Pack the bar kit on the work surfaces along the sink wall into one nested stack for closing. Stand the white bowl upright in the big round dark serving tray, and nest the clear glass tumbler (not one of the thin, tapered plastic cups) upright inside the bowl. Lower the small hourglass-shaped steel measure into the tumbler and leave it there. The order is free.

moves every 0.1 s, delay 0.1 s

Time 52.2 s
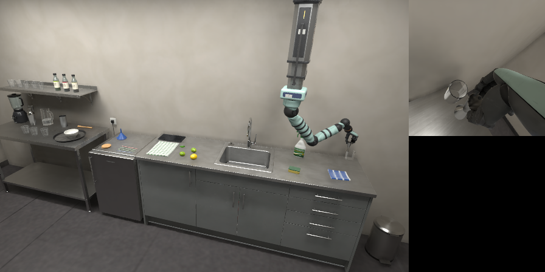C523 R840740780500600501598499520032t515521624i522569625m505569625r488543556l472540551e742722755

R536505527502499498500
R524514519
R512523509501500499500
R503529503
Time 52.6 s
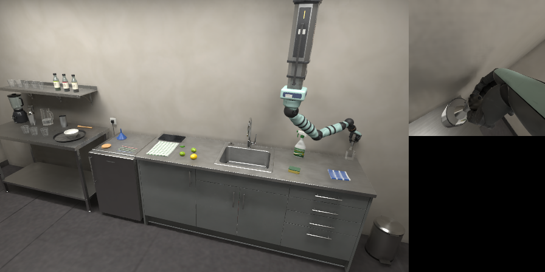C523 R853745790501600503598498521032t515521624i522569625m505569625r488543556l472540551e748714759

R500530501
R499530501
R499529500
R500524500
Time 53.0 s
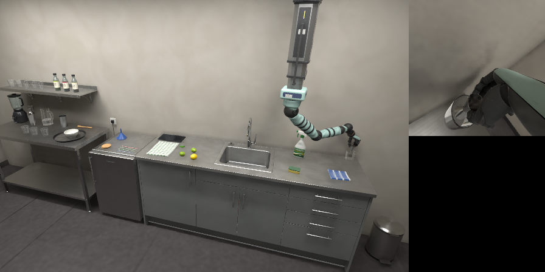C523 R853758791502600504598497521032t515521624i522569625m505569625r488543556l472540551e746716759

R500517500
R500509500
hold
hold
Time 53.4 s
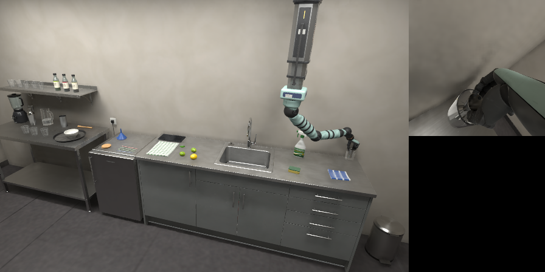C523 R853764791502600504598497521032t515521624i522569625m505569625r488543556l472540551e746717759

hold
Rt503521495m500490497
R501502500500503500500
R502504500501505500500
R501505501501504500500
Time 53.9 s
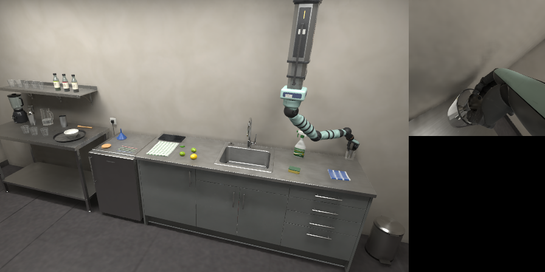C523 R853765791502600504598497518032t515521624i522569625m505569625r488543556l472540551e746716759

R501506500
R500506500
R500505500
R500506500
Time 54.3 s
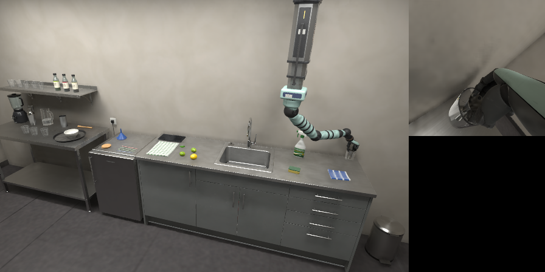C523 R853767791502600505599497516032t516522624i522568625m505569625r488543556l472540551e746716760

R500499500
hold
R500498500t500517495i500494499m500487496
Rt499512497i500494499m500487496
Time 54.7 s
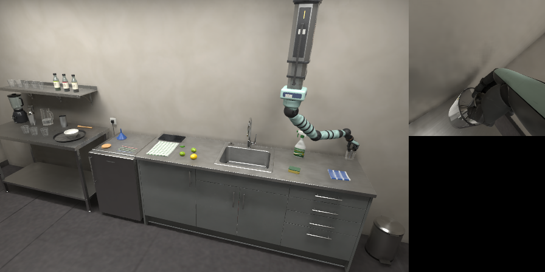C523 R853767791502600505599497516010t517536621i522560623m505563623r488543556l472540551e746716760

Rt499506499i500494499m500495499
Ri500494499m500497500
Rt500504499m500498500
Rt500497501i500503501m500503501r500499502l500499501
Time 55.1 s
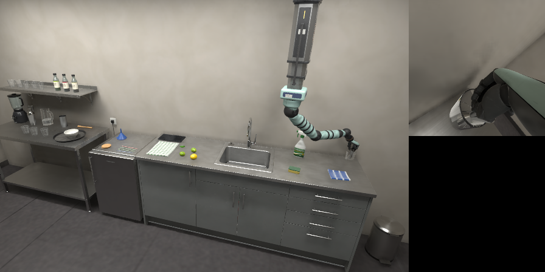C523 R853767791502600505599497516000t516543620i521554623m505556622r488543556l472540551e746716760

Rt499484504i501513502m500512503r500499505l500499504
R499501499t499476504i502519502m500515503r500498509l501497506
Rt499477503i502517501m500515502r500498507l501498506
R500500500t499486501m500509500r500499505l500499504
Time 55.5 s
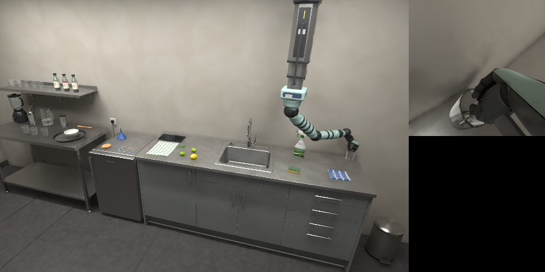C523 R853767791502600505599497516028t516526624i522569625m505569625r489541563l473538556e746717760

Rt500495500l500500503
Rm500503500
Rt500496501i500504501
hold
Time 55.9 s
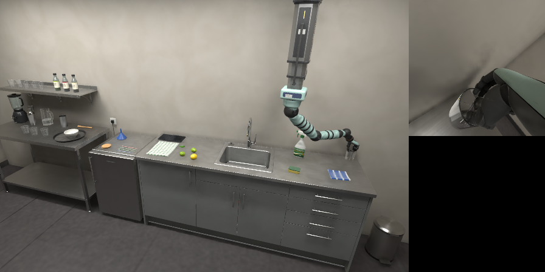C523 R853767791502600505599497516039t515520624i523573625m505574625r489540566l473537560e746716760

Rt499495501i500504501m500502501
Rm500502501
Ri500504500
Rt500495500i500505500
hold
